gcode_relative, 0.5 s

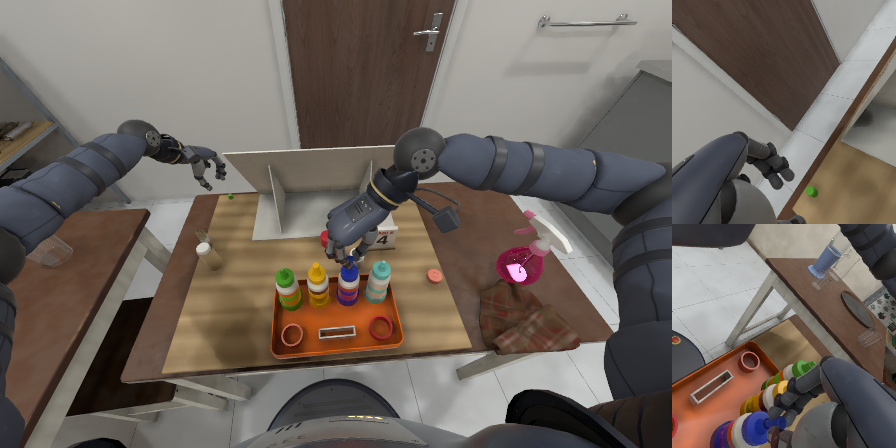R 370 -57 183, 0 0 -100, -29 96 0, 5, tips 15 35 124, 24 54 126, 6 56 125, -10 43 56, -22 42 51. L 712 300 111, 0 0 -100, -90 43 0, 34, tips 15 -22 125, 23 -71 125, 6 -71 125, -10 -40 66, -22 -39 60. Base. Camera 126 -7 585, 63 -6 -77, -9 -100 0

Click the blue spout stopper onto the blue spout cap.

T1 G91 G1 X-0.1 Y-0.7 Z7.6 A0.0 B0.0 C0.0 S0.0
T2 G91 G1 X0.0 Y0.0 Z0.0 A0.0 B0.0 C0.0 S34.3
